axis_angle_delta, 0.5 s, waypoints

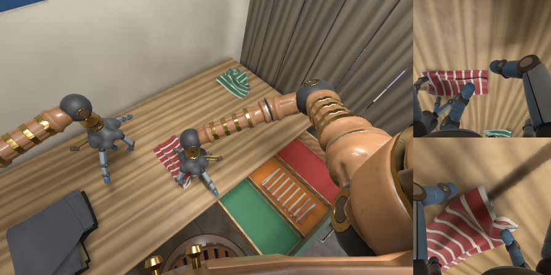R 488 -62 846, 0 0 -100, -46 89 1, 113, tips 0 -67 179, 146 0 158, 1 65 179, -146 0 157. L 608 217 998, 5 -13 -99, 39 92 -10, 44, tips 0 32 179, 146 0 158, 0 -32 179, -146 0 158. Base. Head -15 57. Camera 105 -17 1738, 52 -14 -84, -26 -97 0

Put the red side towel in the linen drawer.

right position: 0.0 0.0 3.2; rotation: -0.89 -0.42 0.16 0.3; gripper: 11.3; thumb: 0.0 0.0 0.0; index: 0.0 0.0 0.0; middle: -0.1 0.1 -0.1; ring: 0.1 0.0 0.0
left position: 0.0 0.0 0.0; gripper: 4.4; index: 0.0 0.0 0.0; middle: 0.0 0.0 0.0; ring: 0.0 0.0 0.0
